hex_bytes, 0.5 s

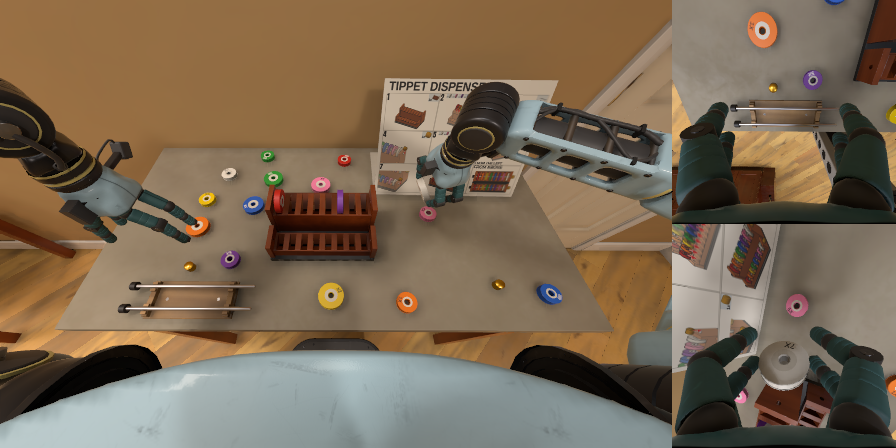R 225 397 348, 10 95 29, 24 26 -94, 54, tips 19 -35 131, 19 35 131, -19 35 131, -19 -36 131. L -340 352 209, 0 100 0, 100 0 0, 112, tips 19 66 131, 19 -66 131, -19 -66 131, -19 66 131. Base. Head 0 58. Camera 543, 0 85 53, 100 0 0

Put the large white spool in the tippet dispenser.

4797547236424E0A24846800800800800800800800800800800800800800800800800800800000800800800800800800800800800800800800800800800800800
